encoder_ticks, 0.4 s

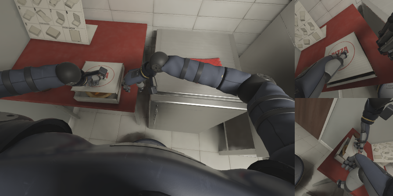R joints 59 12 -87 92 73 -52 -22, 393 129 950, 0 0 -100, -14 99 0, 40, tips 15 19 125, 21 74 126, 4 74 125, -13 75 122, -28 77 110. L joints 25 76 -58 132 36 -73 84, 354 308 954, -24 -10 -97, -90 -36 26, 0, tips 64 -95 80, 23 -80 105, 5 -84 111, -13 -79 106, -32 -69 91. Torso joints 836. Base. Head 11 66. Camera 109 12 1524, 40 7 -91, 18 -98 0
2723,2187,1054,3100,2877,1455,1794,40,15,19,125,21,74,126,4,74,125,-13,75,122,-28,77,110,2337,2914,1385,3554,2455,1222,3003,0,64,-95,80,23,-80,105,5,-84,111,-13,-79,106,-32,-69,91,836,0,0,2048,2169,2798

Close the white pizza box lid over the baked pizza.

2724,2187,1054,3101,2878,1454,1795,39,15,19,125,21,74,126,4,73,125,-13,75,122,-28,76,110,2330,2890,1323,3514,2391,1262,3031,0,65,-94,80,23,-80,105,4,-85,112,-13,-79,106,-32,-68,91,834,0,0,2048,2169,2798
